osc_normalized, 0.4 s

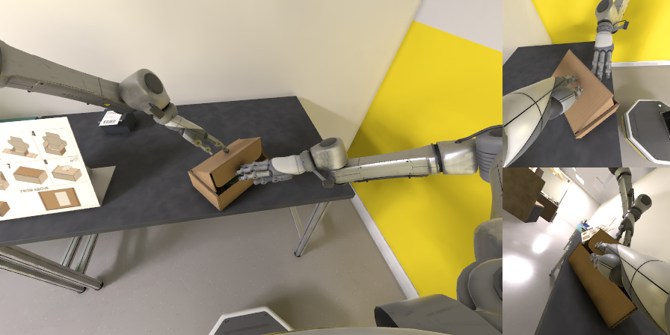R 520 -126 907, 6 41 -91, 11 90 41, 39, tips 31 105 101, 29 155 105, 5 166 110, -18 156 106. L 570 94 1011, -43 11 -89, -39 87 29, 40, tips 30 -104 101, 29 -155 105, 5 -166 110, -19 -156 105. Base. Camera 134 -13 1453, 66 -10 -75, -15 -99 0

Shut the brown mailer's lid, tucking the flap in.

[-0.015, -0.015, -0.048, -0.006, -0.002, 0.017, 0.25, 0.000, 0.000, 0.000, 0.000, 0.000, 0.000, 0.000, 0.000, 0.000, -0.012, 0.020, -0.048, -0.122, -0.087, 0.055, 0.032, -0.040, -0.013, 0.24, 0.000, 0.000, 0.000, 0.000, 0.000, 0.000, 0.000, 0.000, 0.000, 0.000, 0.000, 0.000, 0.000, 0.000, 0.000]
